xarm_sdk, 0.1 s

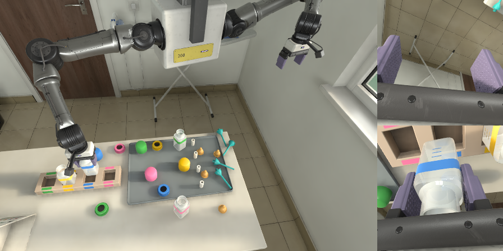R 347 -592 143, 0 1 -100, -25 -97 -1, 51. L 355 346 429, 0 0 -100, 0 -100 0, 94. Base. Camera 932 -425 940, -58 30 -76, 40 92 5
right.set_servo_cartesian([346.8, -591.7, 143.0, -179.6, 0.1, -14.5])
right.set_gripper_position(462)
left.set_servo_cartesian([355.2, 346.1, 428.6, 179.9, -0.1, 0.1])
left.set_gripper_position(850)
base.move(0.0, 0.0, 0.0)

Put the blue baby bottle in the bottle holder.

right.set_servo_cartesian([345.2, -610.3, 133.4, -180.1, 0.3, -15.2])
right.set_gripper_position(373)
left.set_servo_cartesian([355.0, 346.3, 428.9, 180.0, -0.1, 0.1])
base.move(0.1, 0.1, 0.0)
